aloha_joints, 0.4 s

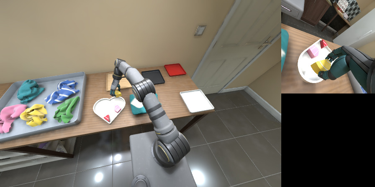R joints -22 54 -5 52 36 94 -123, 481 246 117, 0 0 -100, -74 67 0, 38, tips 13 13 105, 18 64 105, 4 64 105. Torso joints 561. Base. Head -10 52. Camera 14 146 677, 61 -11 -79, -17 -98 0
[-0.391, 0.948, -0.091, 0.901, 0.628, 1.639, -2.154, 0.47, 0.013, 0.013, 0.105, 0.018, 0.064, 0.105, 0.004, 0.064, 0.105, 0.561, 0.000, 0.000, 0.000, -0.175, 0.907]

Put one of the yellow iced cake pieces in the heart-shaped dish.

[-0.402, 1.000, -0.112, 0.942, 0.637, 1.569, -2.225, 0.29, 0.013, 0.020, 0.103, 0.018, 0.060, 0.104, 0.004, 0.062, 0.104, 0.561, 0.000, 0.000, 0.000, -0.176, 0.906]
